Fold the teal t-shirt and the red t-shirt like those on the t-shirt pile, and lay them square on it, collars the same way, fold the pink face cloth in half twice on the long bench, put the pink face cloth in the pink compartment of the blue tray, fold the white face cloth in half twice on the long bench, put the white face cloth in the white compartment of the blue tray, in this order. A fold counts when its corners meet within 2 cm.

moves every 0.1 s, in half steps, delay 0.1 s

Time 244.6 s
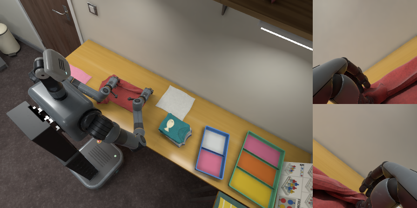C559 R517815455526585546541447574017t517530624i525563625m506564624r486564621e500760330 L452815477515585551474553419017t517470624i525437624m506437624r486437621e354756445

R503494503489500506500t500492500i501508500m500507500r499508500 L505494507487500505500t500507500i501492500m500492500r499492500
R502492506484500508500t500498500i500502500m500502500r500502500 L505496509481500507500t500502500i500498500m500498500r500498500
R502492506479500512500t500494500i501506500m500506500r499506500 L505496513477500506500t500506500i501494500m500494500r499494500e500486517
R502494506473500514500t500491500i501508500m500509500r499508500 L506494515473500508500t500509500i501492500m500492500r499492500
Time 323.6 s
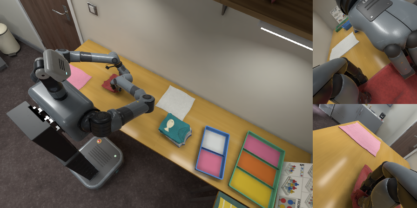C559 R451809458500600500414500550004t516538622i525559625m506559625r487555622e510722377 L466810483501600501414500550007t517460621i525437625m506437626r487446621e368734465

R498484501 L500484500
R500472500r500496499 L500470500
R502460499t505535482 L499460498
R501450497i498476489m500486494 L499450498
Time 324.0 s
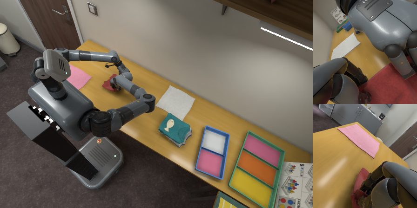C559 R451804458500600500414500550004t517538623i525559625m506559625r487555622e511720376 L465805483501600501414500550007t517460621i525437625m506437626r487446621e367733466

R499446496 L500442500
R497442499 L500438500e490470512
R496440499 L498440501e492466514
R496442501 L498442501e491472510
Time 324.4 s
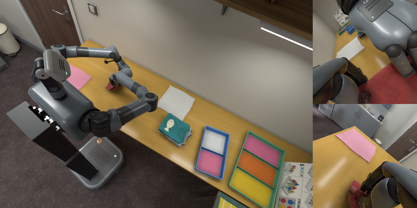C559 R451792458500600500414500550004t516538623i525559625m506559625r487555622e514715375 L465793483501600501414500550007t517460621i525437625m506437626r487446621e364728468

R496446499 L500444500
R502450495e511468494 L504450499
R508452493 L508452497
R514454491 L514452491
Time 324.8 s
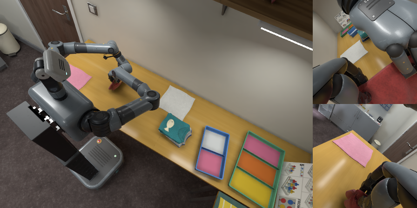C559 R450781457500600501414500550004t516538623i525559625m506559625r487555622e516708374 L466782483501600501414500551007t517460621i525437625m506437626r487446621e363723469

R519454489t506535481 L519450487
R524454483 L524450485
R527454480 L525452482
R525456480 L527454480
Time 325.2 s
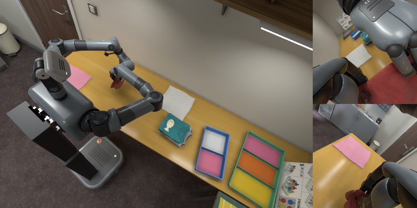C559 R455771455500600500414500550004t516538623i525559625m506559625r487555622e520703370 L470771480501600501414500550007t517460621i525437625m506437626r487446621e364719471

R522458484 L525458480
R520460484e512476481 L523462481
R520462484e510474479 L519464482
R519464482 L519464482e517484505
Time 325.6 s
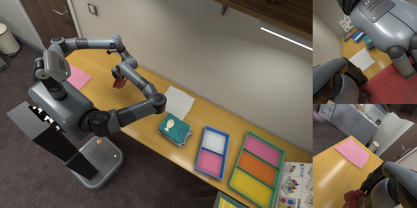C559 R460762451500600501414500550004t516538623i525559625m506559625r487554622e523698364 L475762476501600501414500551007t517460621i525437625m506437626r487446621e368717471

R519466482 L519466482
R519468482 L518468485
R518474480 L514476486
R512480487 L511482490
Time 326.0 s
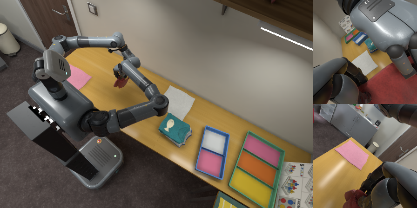C559 R464755447500600501414500550004t516538623i525559625m506559625r487554622e525694359 L479755473501600501414500551007t517460621i525437625m506437626r487446621e372714472

R506488493 L507488491
R501494497
hold
L500500500
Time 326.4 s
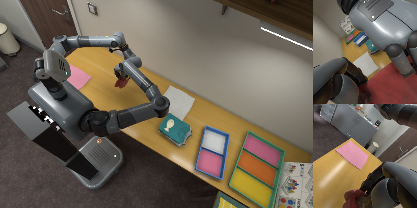C559 R465753446500600500414500550004t516538623i525559625m506559625r487554622e526693356 L480753471501600501414500550007t517460621i525437625m506437626r487446621e373713472

hold
hold
hold
hold
